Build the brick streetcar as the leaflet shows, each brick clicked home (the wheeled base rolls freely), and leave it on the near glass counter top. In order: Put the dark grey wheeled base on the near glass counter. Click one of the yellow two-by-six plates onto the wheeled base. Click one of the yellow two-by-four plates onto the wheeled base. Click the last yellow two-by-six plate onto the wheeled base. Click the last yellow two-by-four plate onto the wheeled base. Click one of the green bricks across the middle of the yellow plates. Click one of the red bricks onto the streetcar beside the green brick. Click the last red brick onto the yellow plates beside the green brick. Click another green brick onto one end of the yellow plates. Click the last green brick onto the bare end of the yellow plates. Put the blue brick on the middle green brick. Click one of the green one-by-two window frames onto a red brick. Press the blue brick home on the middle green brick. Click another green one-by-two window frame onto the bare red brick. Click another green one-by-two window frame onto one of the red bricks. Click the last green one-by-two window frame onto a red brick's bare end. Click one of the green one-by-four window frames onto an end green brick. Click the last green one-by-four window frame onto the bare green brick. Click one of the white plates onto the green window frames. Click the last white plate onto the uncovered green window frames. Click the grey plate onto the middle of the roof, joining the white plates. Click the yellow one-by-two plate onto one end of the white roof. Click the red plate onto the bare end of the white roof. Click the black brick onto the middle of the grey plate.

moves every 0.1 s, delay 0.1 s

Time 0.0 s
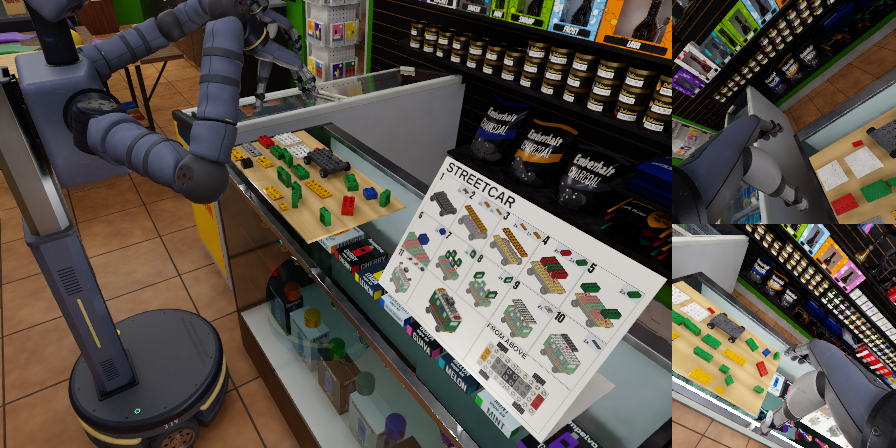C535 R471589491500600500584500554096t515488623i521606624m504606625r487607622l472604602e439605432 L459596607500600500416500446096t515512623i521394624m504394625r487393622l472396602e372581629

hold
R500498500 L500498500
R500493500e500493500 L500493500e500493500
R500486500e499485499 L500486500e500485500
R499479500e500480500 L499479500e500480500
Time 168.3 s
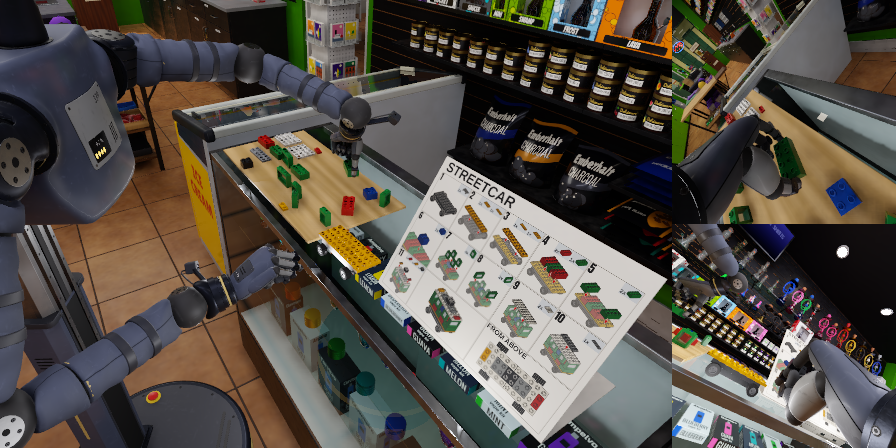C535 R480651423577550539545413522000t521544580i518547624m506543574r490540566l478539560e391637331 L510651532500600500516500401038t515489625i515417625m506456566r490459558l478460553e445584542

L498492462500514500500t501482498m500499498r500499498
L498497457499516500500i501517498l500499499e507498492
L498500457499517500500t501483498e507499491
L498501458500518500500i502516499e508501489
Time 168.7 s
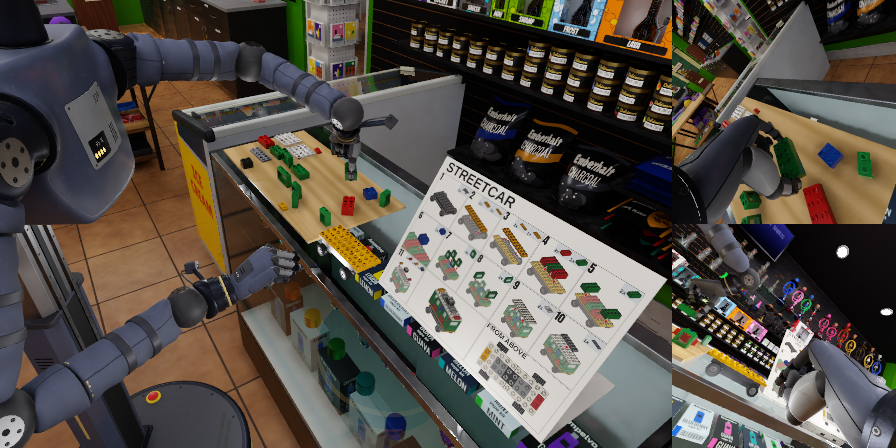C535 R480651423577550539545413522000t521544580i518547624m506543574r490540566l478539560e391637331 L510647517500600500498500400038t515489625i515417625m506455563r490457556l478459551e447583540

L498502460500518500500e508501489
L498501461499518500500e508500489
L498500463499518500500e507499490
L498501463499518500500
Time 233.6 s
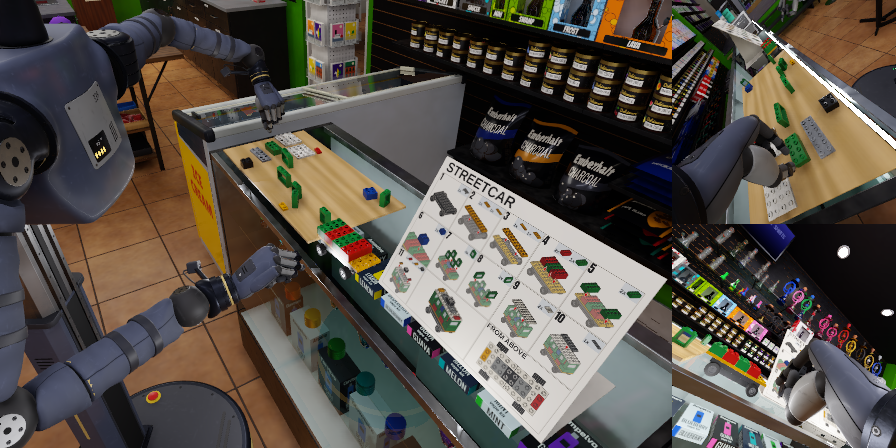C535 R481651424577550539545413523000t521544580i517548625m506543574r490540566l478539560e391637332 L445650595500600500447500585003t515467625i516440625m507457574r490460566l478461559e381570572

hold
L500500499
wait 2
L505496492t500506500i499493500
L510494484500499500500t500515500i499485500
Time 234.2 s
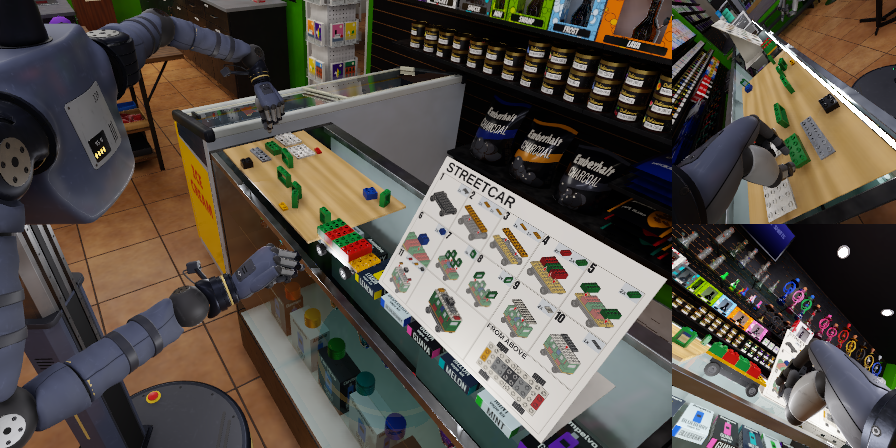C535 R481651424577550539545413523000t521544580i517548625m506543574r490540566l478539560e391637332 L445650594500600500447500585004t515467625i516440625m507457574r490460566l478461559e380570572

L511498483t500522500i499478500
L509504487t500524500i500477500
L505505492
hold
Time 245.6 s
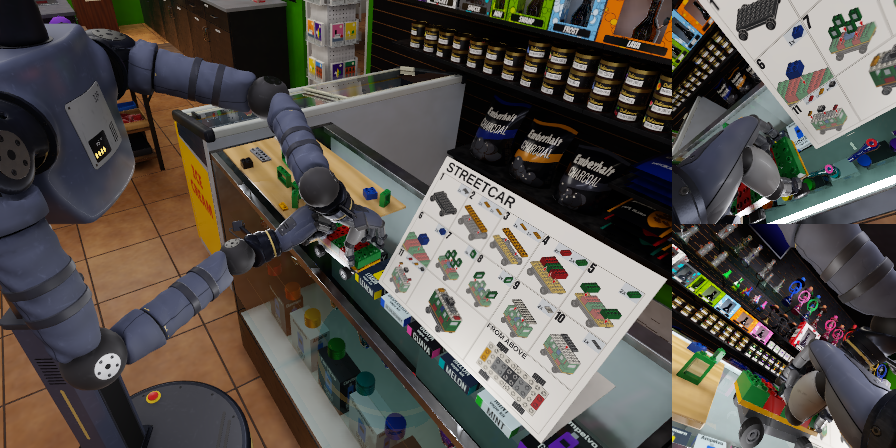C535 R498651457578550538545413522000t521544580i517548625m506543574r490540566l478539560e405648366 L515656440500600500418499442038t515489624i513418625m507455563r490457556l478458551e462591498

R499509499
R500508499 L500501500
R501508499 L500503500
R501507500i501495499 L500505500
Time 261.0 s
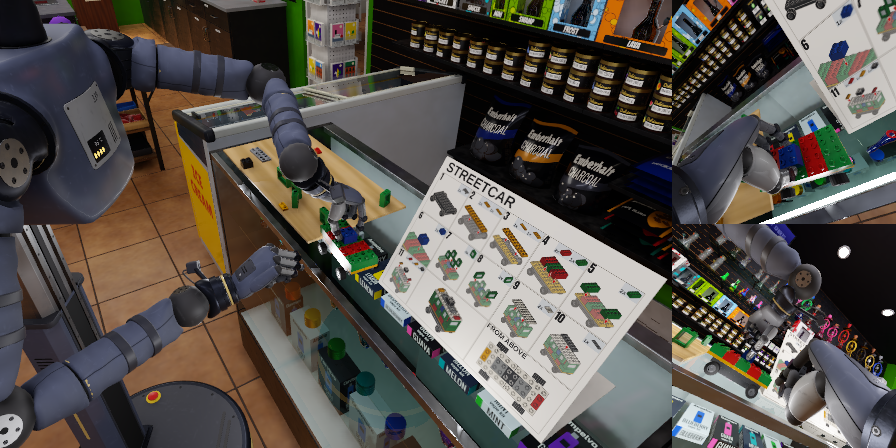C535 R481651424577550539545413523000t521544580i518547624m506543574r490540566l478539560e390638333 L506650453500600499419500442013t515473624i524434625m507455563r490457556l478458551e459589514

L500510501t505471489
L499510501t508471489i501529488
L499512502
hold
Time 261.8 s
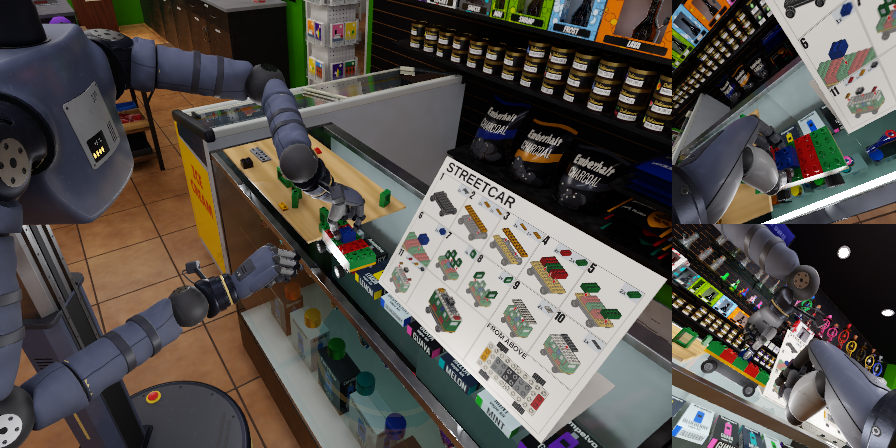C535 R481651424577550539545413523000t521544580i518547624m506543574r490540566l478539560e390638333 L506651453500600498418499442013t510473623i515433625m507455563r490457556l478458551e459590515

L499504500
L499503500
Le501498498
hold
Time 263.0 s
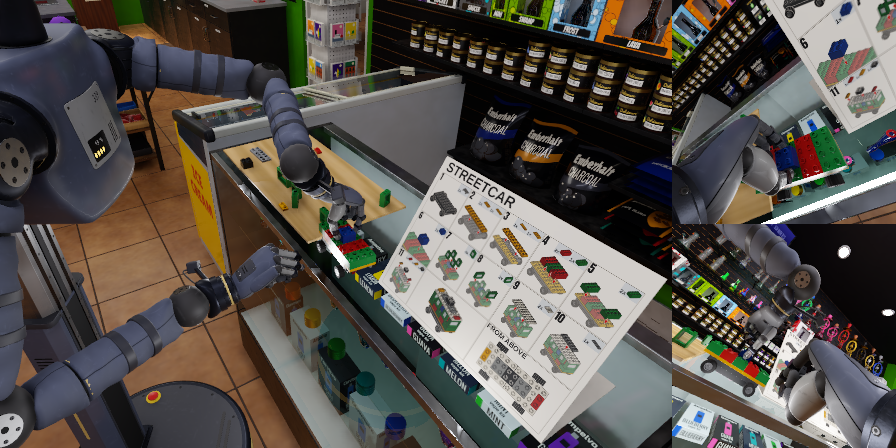C535 R481651424577550539545414523000t521544580i518547624m506543574r490540566l478539560e390638333 L506651453500600499418499442016t509474623i515432625m507455563r490457556l478458551e459589515

Lt501504500i500496500
Lt503507501i500493501m500501505r500500503l500501503
L500503500t505508502i500492501m500502507r500502506
Lt506507502i500492501m500501508r500501503l501503504
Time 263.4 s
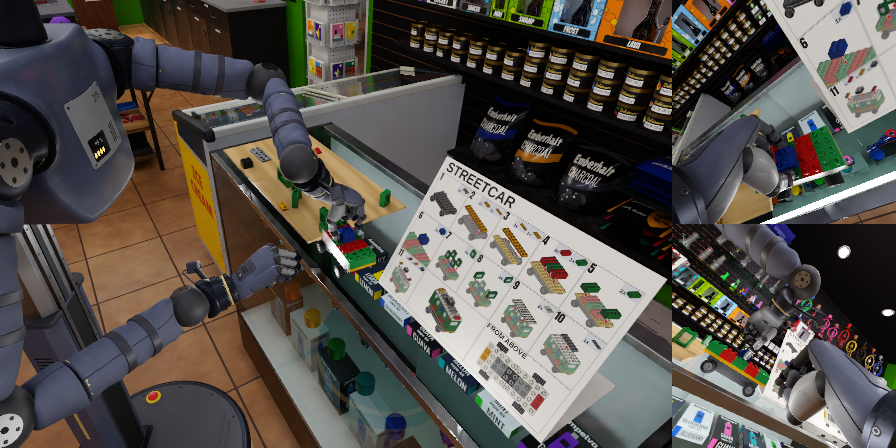C535 R481651424577550539545413523000t521544580i518547624m506543574r490540566l478539560e390638333 L506651453500600499418499442021t511479623i516429625m507456565r490457558l478459553e459589514

L501502501t503501500i500492500m499500506r500502505l501502503
L501500501i499492501m499499504l501501503
L501496501r500502503
L500489501t500499500i500503500m500500501r500500502l500500502
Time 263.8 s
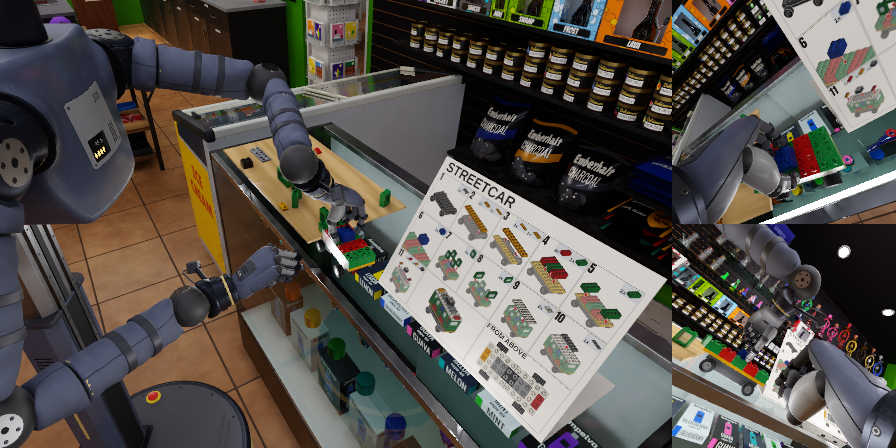C535 R481652424577550539545414523000t521544580i518547624m506543574r490540566l478539560e390638333 L506651453500600499419499442028t515482624i515421626m506456573r490460564l479461557e459589514

L499482500m500500501r500500502
L499478499i500505499l500500502
L500484500i500502500
hold
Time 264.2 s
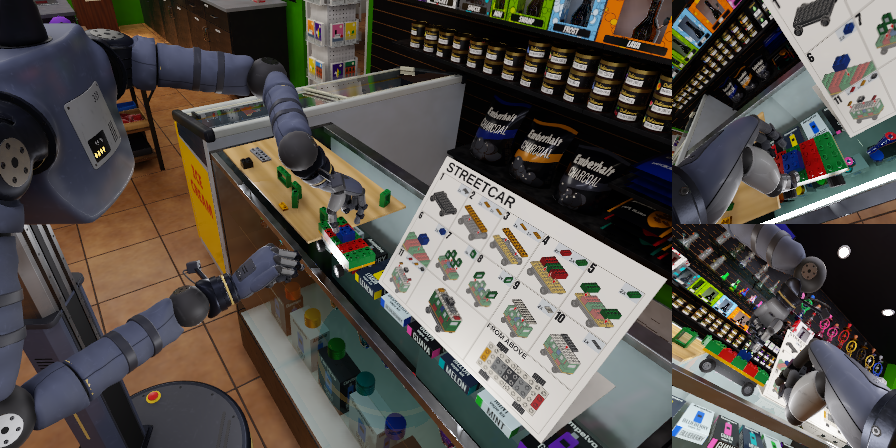C535 R481651424577550539545413523000t521544580i518547624m506543574r490540566l478539560e390638333 L506643453500600499419499442025t516481624i515425625m506456574r490460566l479461559e460586515

L500500500
hold
hold
hold
L504496509500499500500
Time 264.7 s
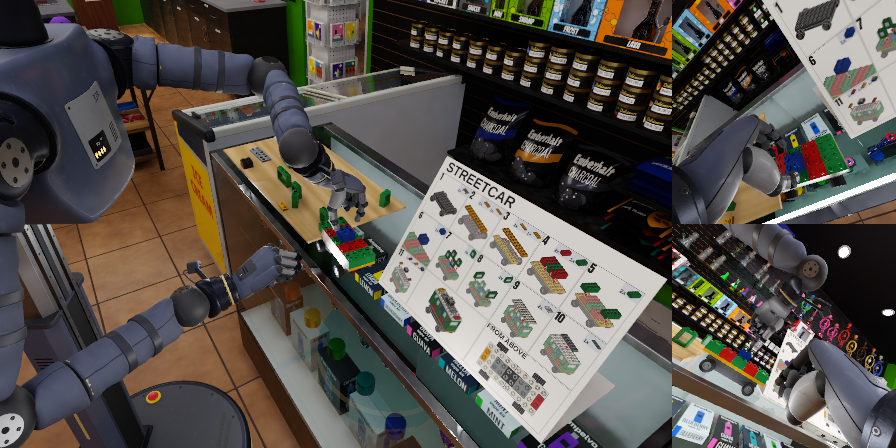C535 R481652424577550539545414523000t521544580i518547624m506543574r490540566l478539560e390638333 L506643453500600499419499442025t516481624i515425625m506456574r490460566l479461560e460585515

L509493519500497500500
L514494528500496499500e496491516
L516497534500495500500
L519498540500493500500
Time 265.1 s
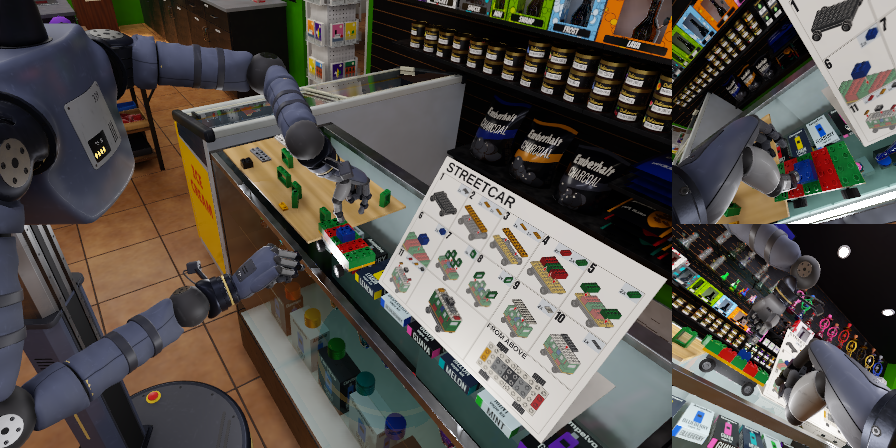C535 R481652424577550539545414523000t521544580i518547624m506543574r490540566l478539560e390638333 L509641460500600499421500439025t516481624i515425625m506456574r490460566l479461560e459583520

L521500543501492500500
L522502544501492500500
L521504544500492500500e492496516
L521506544500491499500
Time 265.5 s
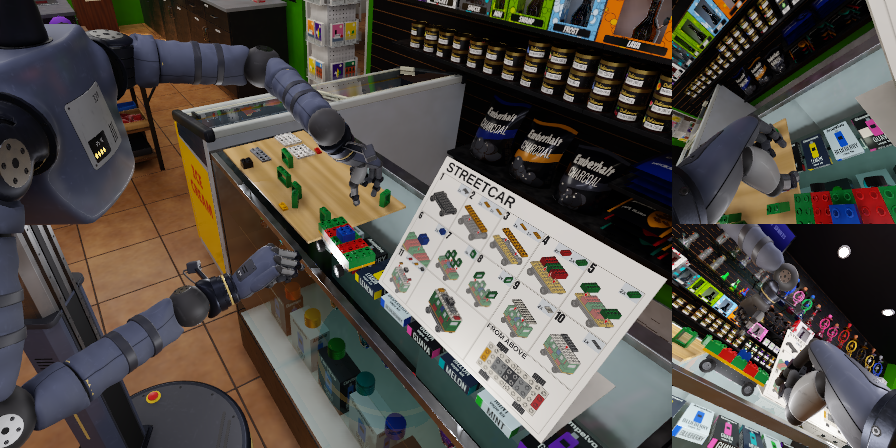C535 R481651424577550539545414523000t521544580i518547624m506543574r490540566l478539560e390638333 L518641478500600500428500431025t516481624i515425625m506456574r490460566l479461560e455582527

L521508543501491499500
L519510539501492500500
L517511535500494500500
L514510530500495499500
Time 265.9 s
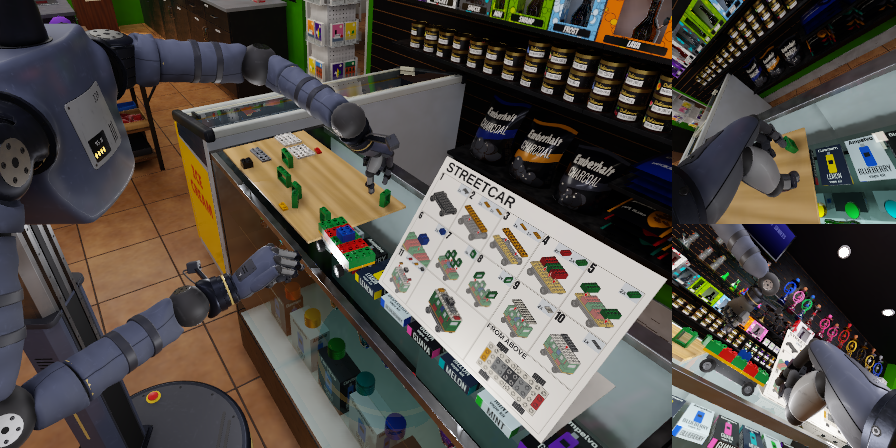C535 R481652424577550539545414523000t521544580i518547624m506543574r490540566l478539560e390638333 L527644496500600500437500422025t516481624i515425625m506456574r490460566l479461560e453583531

L511510525500496499500
L508510518
L506509512500498500500
L503505505
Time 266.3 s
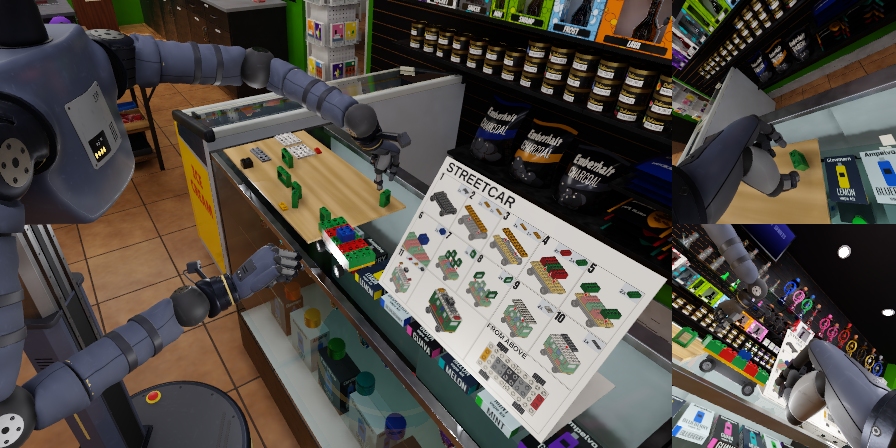C535 R481652424577550539545414523000t521544580i518547624m506543574r490540566l478539560e390638333 L532649507500600500441500419025t516481624i515425625m506456574r490460566l479461560e452585532

hold
L500500500
Le501496500
hold
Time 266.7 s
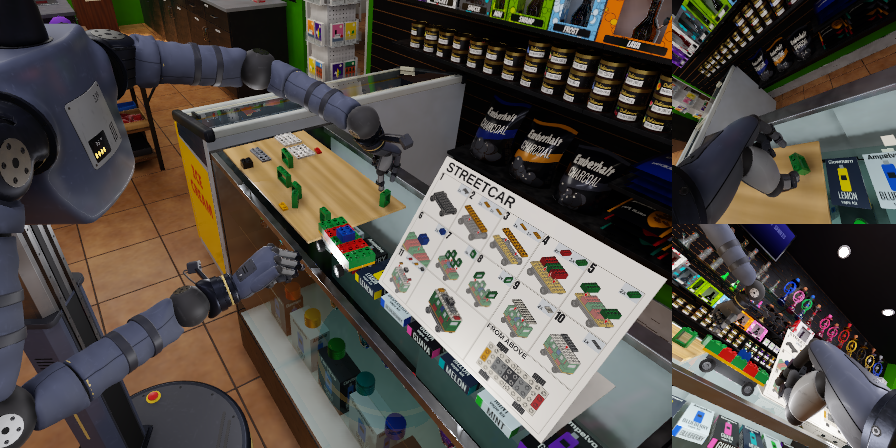C535 R481652424577550539545414523000t521544580i518547624m506543574r490540566l478539560e390638333 L533650508500600500442500418025t516481624i515425625m506456574r490460566l479461560e452585532

hold
L499508499
L499517499500499500500
L499520500
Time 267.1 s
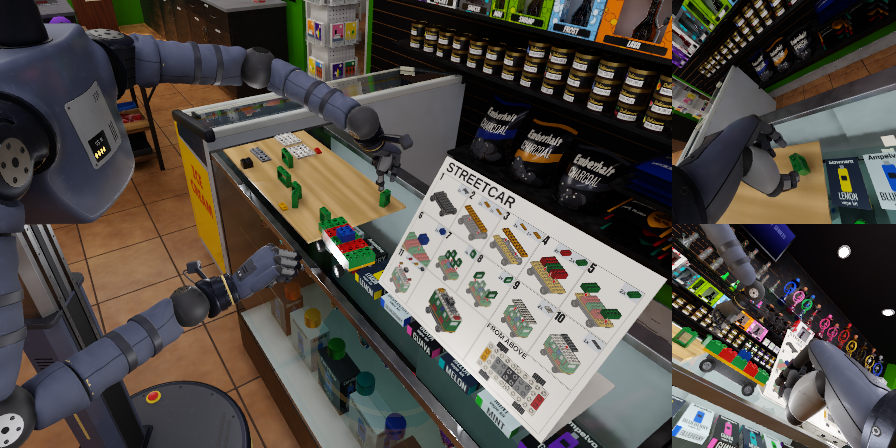C535 R481651424577550539545414523000t521544580i518547624m506543574r490540566l478539560e390638333 L533651508500600500442500418025t516481624i515425625m506456574r490460566l479461560e452585532

L500518500
L500514501
L499511500
hold
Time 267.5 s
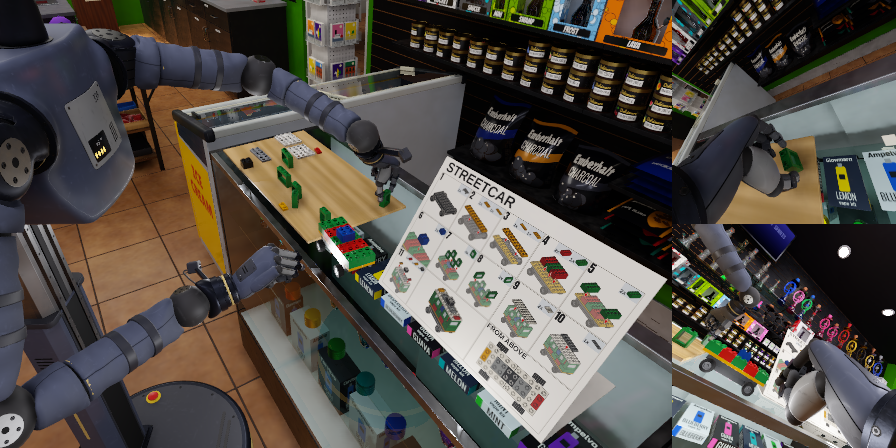C535 R481652424577550539545414523000t521544580i518547624m506543574r490540566l478539560e390638333 L533659508500600500443500418025t516481624i515425625m506456574r490460566l479461560e452589530

L500501500
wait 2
Lt500497500i500504500
Lt500496500i500505500
Lt500496500i500505500
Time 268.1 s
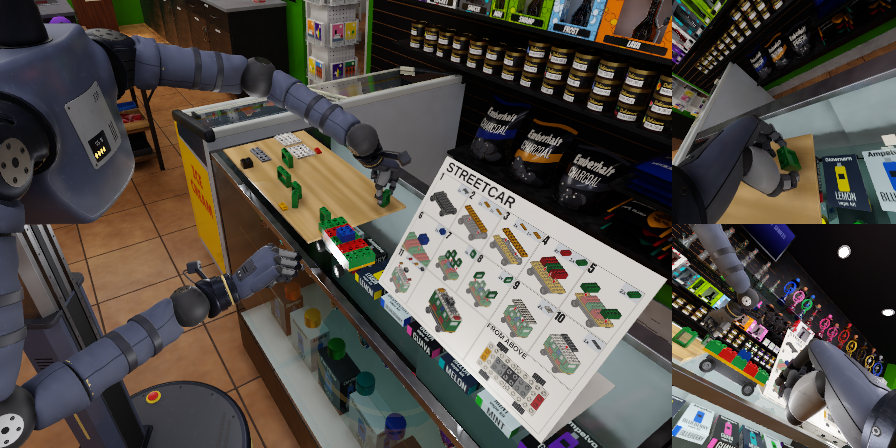C535 R481652424577550539545414523000t521544580i518547624m506543574r490540566l478539560e390638333 L532660508500600500443500418024t516480624i515426626m506456574r490460566l479461560e452590530

Lt500496500i500505500
Lt499496500i499505500
Lt499496500
Lt500494499i501508498
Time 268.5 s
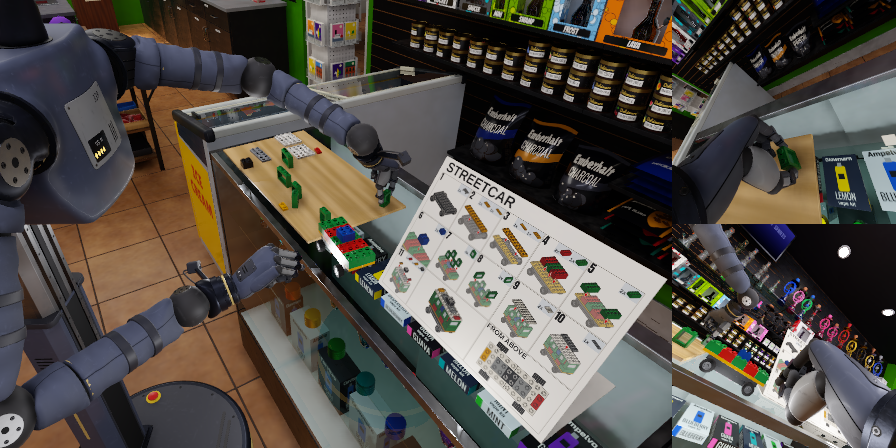C535 R481652424577550539545414523000t521544580i518547624m506543574r490540566l478539560e390638333 L532660508500600500443500418017t515476624i515431626m506456574r490460566l479461560e452590530

Lt502479493i504523492m500500498r500500497l500499498
Lt504467487i506534485m500500497l501500497
Lt504469488i505531487m500500497r500500497l501499497
Lt504469489i505531487m500500497r500500497l501499497
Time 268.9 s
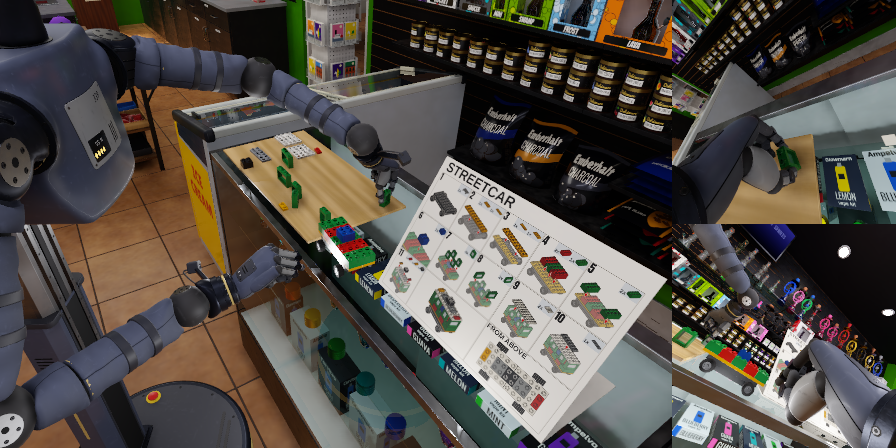C535 R481652424577550539545414523000t521544580i518547624m506543574r490540566l478539560e390638333 L532660508500600500443500418014t515474624i516434625m506456572r490460564l479461558e452590530

L500497500t503470489m500500497r500500497
L500493500t503472490i505528489m500500497r500500497l500500498
L500487500t502476493i504524492m500500497r500500497l500500498
L499481500t501480494i503520493m500500497l500500498
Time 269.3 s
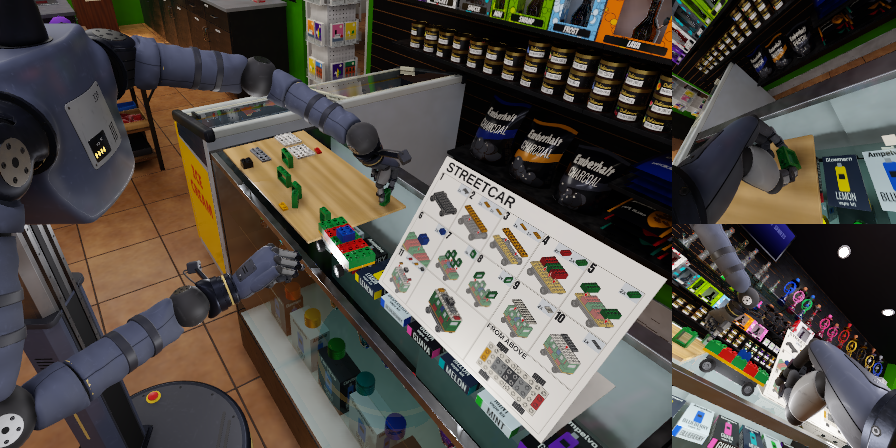C535 R481652424577550539545414523000t521544580i518547624m506543574r490540566l478539560e390638333 L533659508500600500443500418014t516474624i515434625m506456568r490460561l479460555e452589530

L499476500t501483495i503518495m500500497r500499497l500499498
L500475500t501485496i503516496m500500497l500499498e500487505
L500484500i503515496m500499498e502489502
L500495500t501484496i503517495m500499498r500499499l500499499
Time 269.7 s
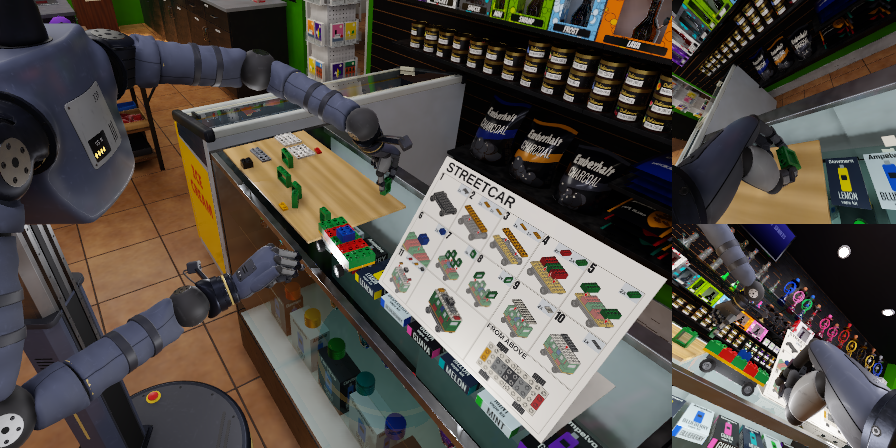C535 R481651424577550539545414523000t521544580i518547624m506543574r490540566l478539560e390638333 L532650508500600500443500418014t516474624i515433625m506456564r490459557l478459552e452585532

L500500500t501483495i502519494
R500500500 Lt501481494i502520493r499498499
L500498500t501481495
L499488499t501484496i503517495
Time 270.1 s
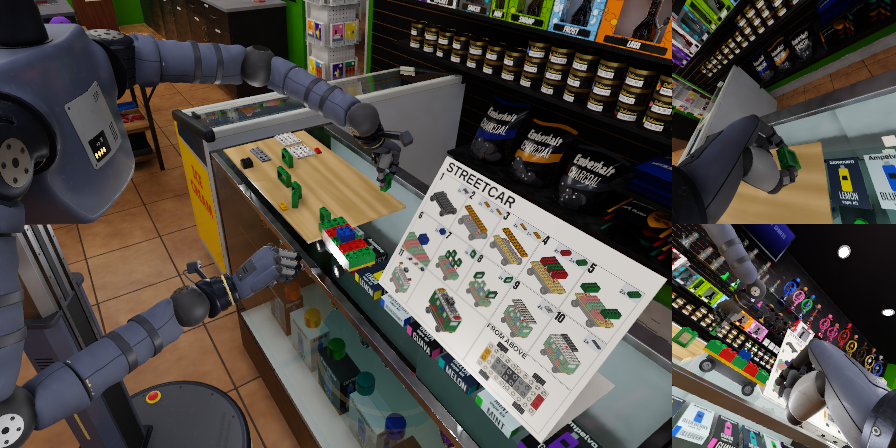C535 R481652424577550539545414523000t521544580i518547624m506543574r490540566l478539560e390638333 L533648508500600500443500418015t515474624i515433625m506455563r490458556l478458551e452583532

L499478498500501500500t501485497i502515496
L497475495501507500500t501486496i502514496
L494478491501513500500t501487497i502513497
L492485488500517500500
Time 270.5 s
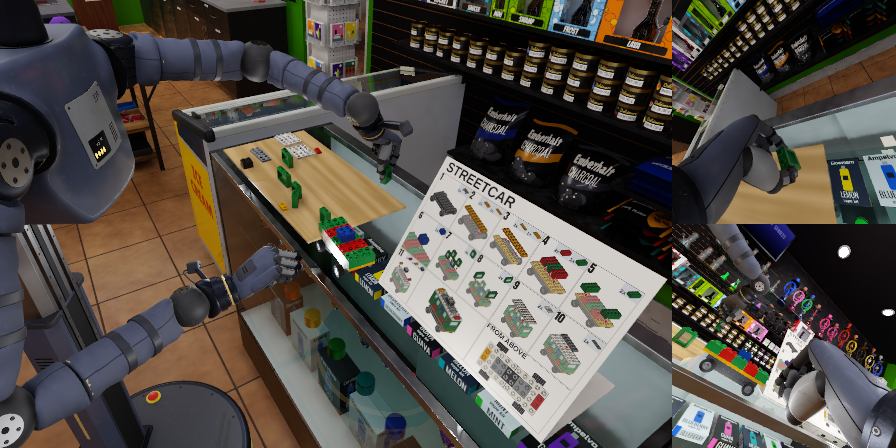C535 R481652424577550539545414523000t521544580i518547624m506543574r490540566l478539560e390638333 L532641507500600500440500420015t515475624i515434625m506455562r490457556l478458551e452580534

L492490486499518500500t501488497i502512497
L491494485500519500500
L492496485500519500500
L492498486500518500500e492494511
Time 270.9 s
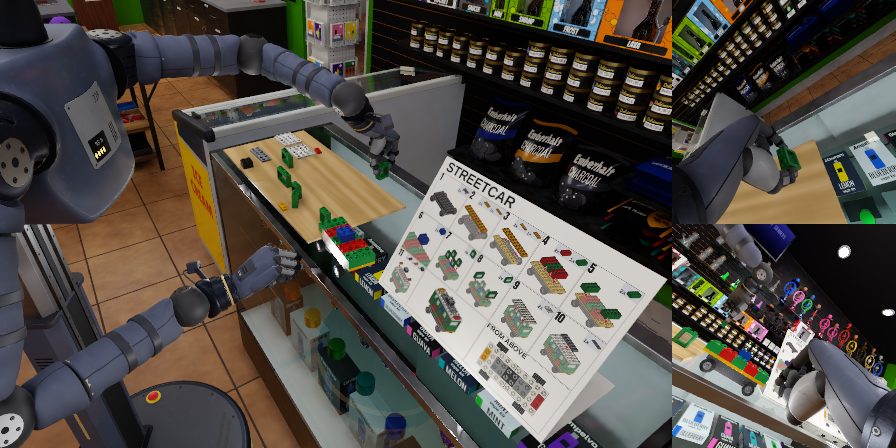C535 R481652424577550539545414523000t521544580i518547624m506543574r490540566l478539560e390638333 L528636501500600501421501439015t515475624i515433626m506455562r490457556l478458551e448578540

L492499487499518500500
L492499488499519500500t501489498i502512497
L492499487499519500500
L493500488500518500500
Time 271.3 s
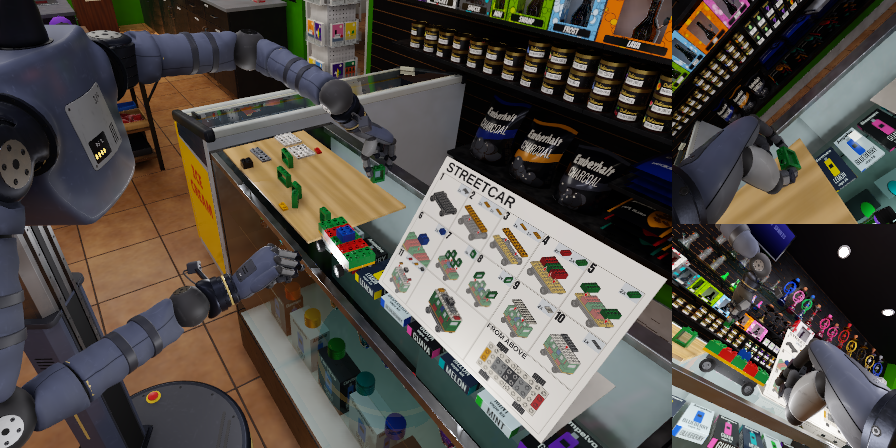C535 R481652424577550539545414523000t521544580i518547624m506543574r490540566l478539560e390638333 L525635496501600500407501462015t515475624i515433626m506455562r490457556l478458551e445577544

L493500488500518500500i501511497
L493500488500519500500
L493500487499519500500
L493500488499518500500
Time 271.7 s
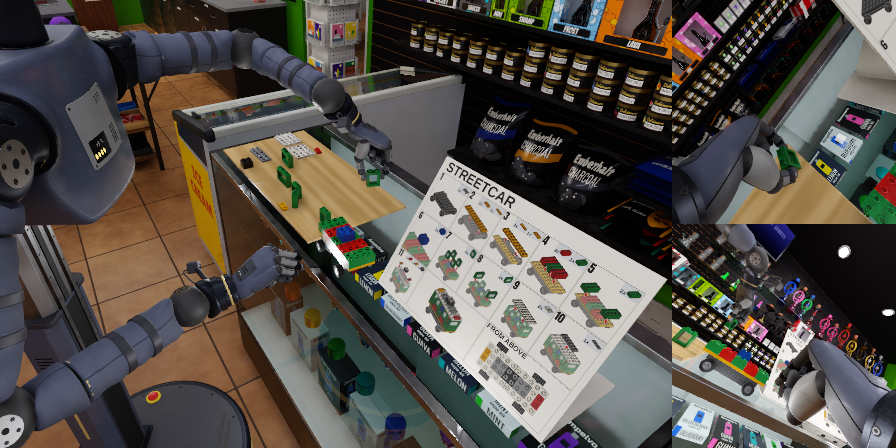C535 R481652424577550539545414523000t521544580i518547624m506543574r490540566l478539560e390638333 L522635490501600500401501489016t515475624i515433625m506455562r490457556l478458551e442577547

L493500489500518500500e495497505
L493500489500519500500e496496504
L493499488500519500500e497497503
L493500488499518500500e497499503
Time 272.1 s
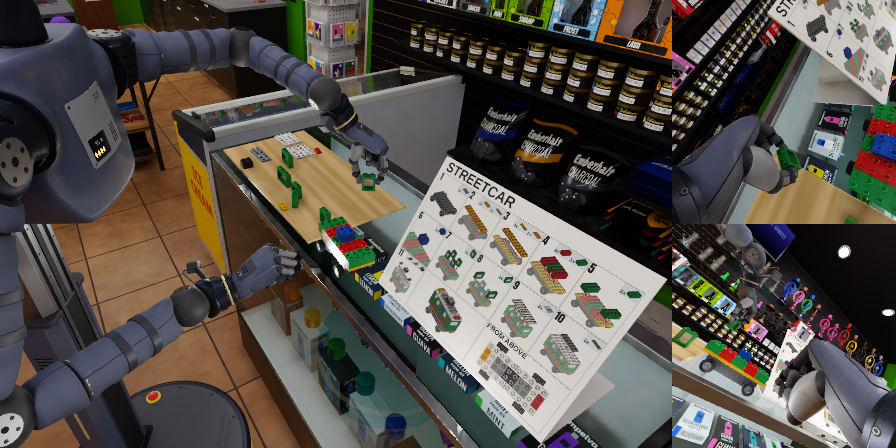C535 R481651424577550539545414523000t521544580i518547624m506543574r490540566l478539560e390637333 L519635485501600500401501517016t515475624i515434625m506455562r490457556l478458551e440576549

L494499488499518500500e498499502
L493500488500518500500e499499501
L493500488500518500500e500499500
L493501487499519500500e501500499
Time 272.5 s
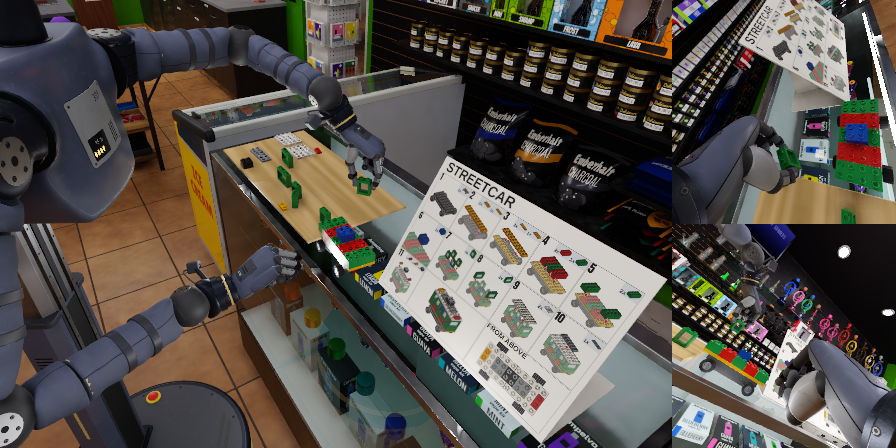C535 R481651424577550539545414523000t521544580i518547624m506543574r490540566l478539560e390637333 L516635480501600499410501543016t515475624i515434625m506455562r490457556l478458551e440575549

L492501487499519500500e503498498
Re502502498 L492502486500518500500e503500497
L492502486500518500500
L492504486500519500500
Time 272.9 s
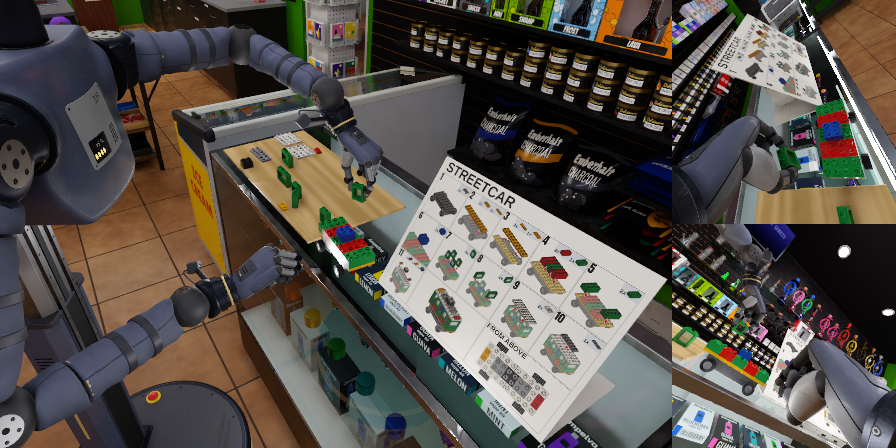C535 R481652424577550539545414523000t521544580i518547624m506543574r490540566l478539560e390638333 L513636474501600499425501566016t515475624i515434625m506455562r490457556l478458551e441575549

L491508486500519500500
L492512486500518500500
L493515488499517500500
L495517492499511500500
